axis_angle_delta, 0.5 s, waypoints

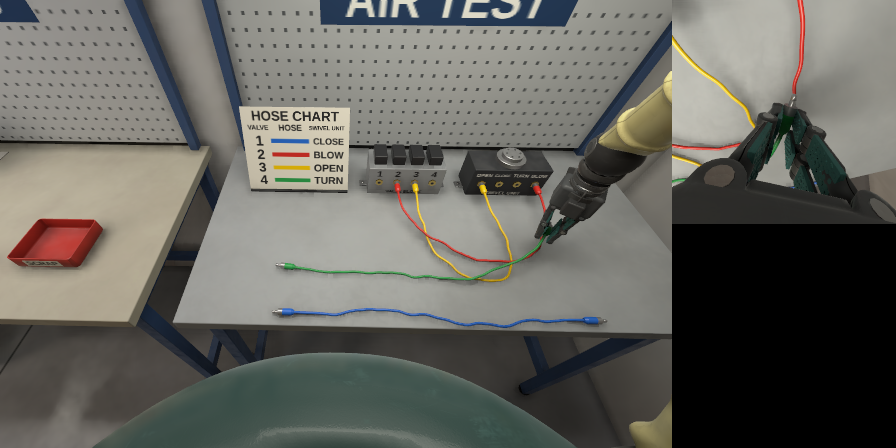R 601 -506 936, 0 0 -100, -57 -82 0, 15. Base. Camera 127 1 1523, 63 1 -77, 2 -100 0

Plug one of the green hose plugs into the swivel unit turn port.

position: 10.9 -1.1 -1.5; rotation: -0.01 -0.01 1.00 34.6; gripper: 0.7
base: 0.0 0.0 0.0
